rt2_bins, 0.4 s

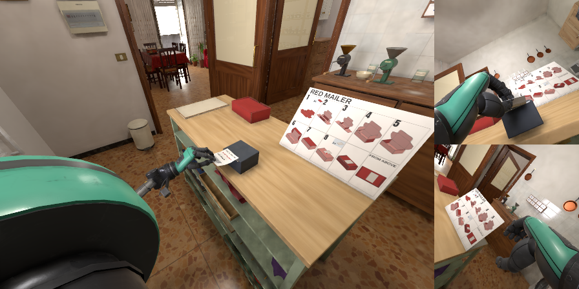R 515 -214 1174, 44 16 -88, 83 31 47, 49, tips 15 14 124, 21 79 126, 4 79 125, -13 80 122, -27 82 109. L 452 414 920, 79 -50 -36, -37 9 -93, 0, tips 15 -42 123, 24 -52 125, 6 -54 125, -10 -42 57, -22 -42 52. Base. Head 41 32. Camera 107 58 1351, 59 55 -59, 65 -76 -6

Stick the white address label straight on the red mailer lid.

0 128 128 128 128 128 128 124 128 128 128 128 128 128 128 128 128 128 128 128 128 128 128 98 120 139 130 126 116 254 128 128 128 128 128 128 128 128 128 128 127 127 128 128 128 128 128 128 128 128
